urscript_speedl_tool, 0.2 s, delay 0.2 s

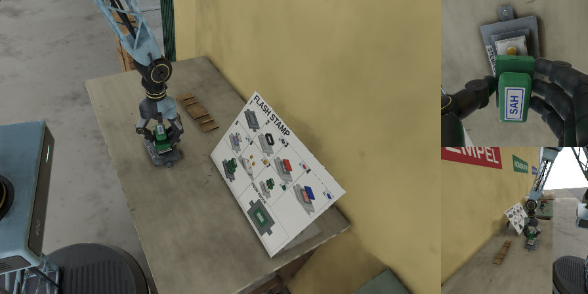R -152 718 673, 0 100 0, 97 0 26, 44, tips 0 -35 175, 30 32 178, 0 32 178, -30 33 178. Base. Camera 1616, 6 75 66, 100 -8 0

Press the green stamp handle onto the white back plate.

speedl(in_tool([0.021, 0.004, 0.020, 0.01, 0.04, -0.30]), a=5)
rq_move(206)
set_thumb([0.000, 0.000, 0.000])
set_index([0.000, 0.000, 0.000])
set_middle([0.000, 0.000, 0.000])
set_ring([0.000, 0.000, 0.000])
set_base([0.000, 0.000, 0.00])
